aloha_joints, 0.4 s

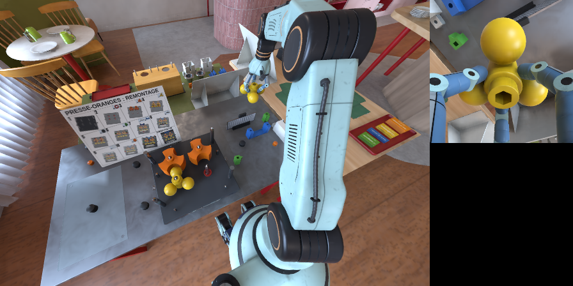R joints 24 31 71 4 70 -58, 529 -232 1033, 1 -1 -100, 83 55 0, 40, tips 0 -27 146, 27 14 146, -23 14 146. Torso joints 255. Base. Camera 38 183 1489, 49 -21 -85, -38 -92 0
[0.416, 0.538, 1.237, 0.064, 1.215, -1.019, 0.28, 0.000, -0.027, 0.146, 0.027, 0.014, 0.146, -0.023, 0.014, 0.146, 0.255, 0.000, 0.000, 0.000]

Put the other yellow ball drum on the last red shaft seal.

[0.330, 0.343, 1.545, 0.051, 1.110, -0.820, 0.17, 0.001, -0.015, 0.142, 0.003, 0.004, 0.136, -0.004, 0.006, 0.138, 0.255, 0.000, 0.000, 0.000]
